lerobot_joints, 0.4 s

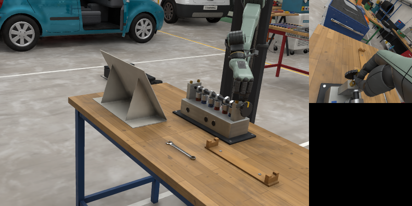R joints 7 37 86 15 -89 -22, 770 -10 1043, 0 0 -100, 94 33 0, 0, tips 18 60 144, 27 62 149, 8 53 86, -13 48 76. Torso joints 703. Base. Camera 2314 -62 1549, -92 -20 -35, -23 97 7
{"j1.pos": 6.8, "j2.pos": 37.2, "j3.pos": 86.4, "j4.pos": 15.4, "j5.pos": -89.2, "j6.pos": -21.7, "grip.pos": 0, "thumb_x.pos": 17.5, "thumb_y.pos": 60.5, "thumb_z.pos": 144.1, "index_x.pos": 27.4, "index_y.pos": 62.3, "index_z.pos": 149.2, "middle_x.pos": 7.6, "middle_y.pos": 52.6, "middle_z.pos": 85.9, "ring_x.pos": -13.5, "ring_y.pos": 48.5, "ring_z.pos": 76.4, "t1.pos": 703.2, "forward.pos": 0.0, "left.pos": 0.0, "turn_left.pos": 0.0}

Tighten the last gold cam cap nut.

{"j1.pos": 7.0, "j2.pos": 37.1, "j3.pos": 86.4, "j4.pos": 15.6, "j5.pos": -89.6, "j6.pos": -22.0, "grip.pos": 0, "thumb_x.pos": 20.6, "thumb_y.pos": 68.0, "thumb_z.pos": 141.9, "index_x.pos": 25.6, "index_y.pos": 48.4, "index_z.pos": 143.5, "middle_x.pos": 7.8, "middle_y.pos": 52.7, "middle_z.pos": 79.8, "ring_x.pos": -13.5, "ring_y.pos": 49.5, "ring_z.pos": 71.1, "t1.pos": 703.3, "forward.pos": -0.2, "left.pos": 0.0, "turn_left.pos": -0.1}
